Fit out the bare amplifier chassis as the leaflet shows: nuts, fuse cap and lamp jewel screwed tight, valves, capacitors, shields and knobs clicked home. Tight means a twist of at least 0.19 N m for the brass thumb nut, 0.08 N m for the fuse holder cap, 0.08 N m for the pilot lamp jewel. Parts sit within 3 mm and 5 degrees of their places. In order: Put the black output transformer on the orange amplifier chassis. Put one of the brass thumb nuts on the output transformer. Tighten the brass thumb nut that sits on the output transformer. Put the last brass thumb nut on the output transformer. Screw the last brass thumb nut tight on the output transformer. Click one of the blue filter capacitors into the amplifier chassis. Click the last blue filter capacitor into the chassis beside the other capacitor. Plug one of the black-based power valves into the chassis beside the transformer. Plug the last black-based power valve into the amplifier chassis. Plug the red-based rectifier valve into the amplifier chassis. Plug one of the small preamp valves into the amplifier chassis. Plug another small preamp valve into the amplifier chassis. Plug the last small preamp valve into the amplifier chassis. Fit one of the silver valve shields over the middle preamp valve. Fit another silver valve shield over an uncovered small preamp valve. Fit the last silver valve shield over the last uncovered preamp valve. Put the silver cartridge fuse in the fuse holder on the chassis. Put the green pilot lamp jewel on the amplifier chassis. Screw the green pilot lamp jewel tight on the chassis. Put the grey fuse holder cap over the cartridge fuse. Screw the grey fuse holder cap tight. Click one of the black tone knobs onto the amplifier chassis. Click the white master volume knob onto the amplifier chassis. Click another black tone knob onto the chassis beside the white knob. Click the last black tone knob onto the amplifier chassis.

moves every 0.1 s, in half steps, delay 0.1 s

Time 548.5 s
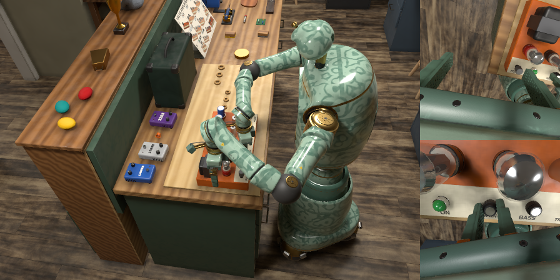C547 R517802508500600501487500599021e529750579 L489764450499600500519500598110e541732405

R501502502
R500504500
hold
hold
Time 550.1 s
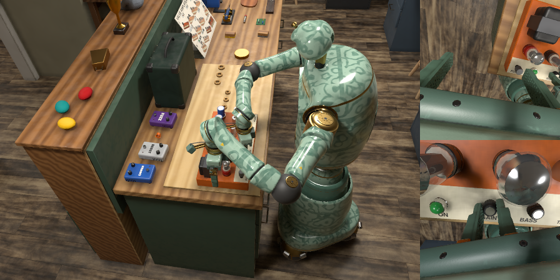C547 R517804508500600500487500599021e529751579 L489764450499600500519500598110e541732405

hold
R501498502500500500500
hold
R500494500
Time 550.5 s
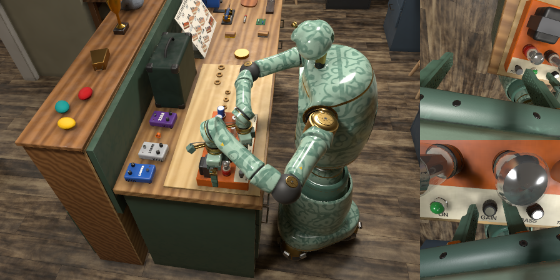C547 R517804508500600500487500599039e529752580 L489764450499600500519500598110e541732405

R500468500
R501440506
R503428530
R504430554
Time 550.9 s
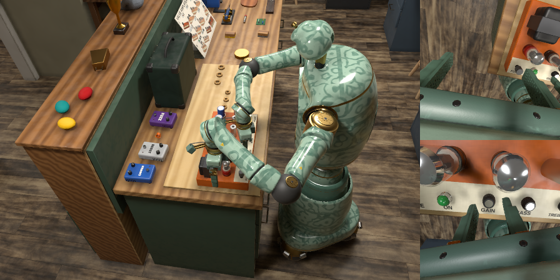C547 R517796510500600500487500599039e528747580 L489764449499600500519500598110e541732405

R506444581
R509462600e502478595
R511478610e509492605
R514488616e518496609
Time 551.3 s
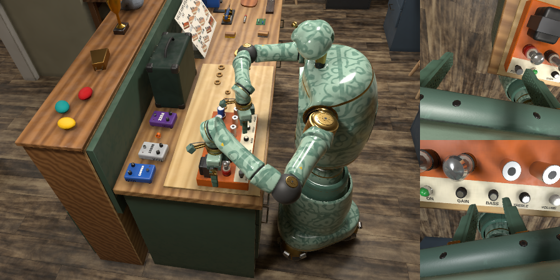C547 R518785527500600499487501599039e527739596 L489764449499600500519500598110e541732405

R514494616502500499500e526498608
R514496616e535500608
R512496616e543502606
R510494617e551502600
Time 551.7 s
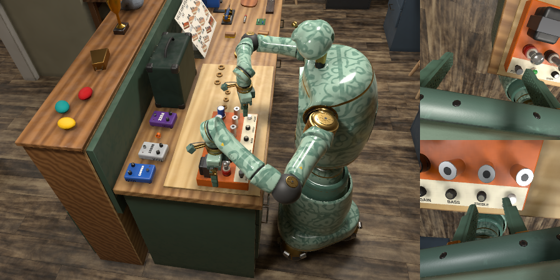C547 R520784551499600499487501599039e532738619 L489764449499600500519500598110e541732405

R512496616e559504598
R513496614e565506593
R513496614
R511494615
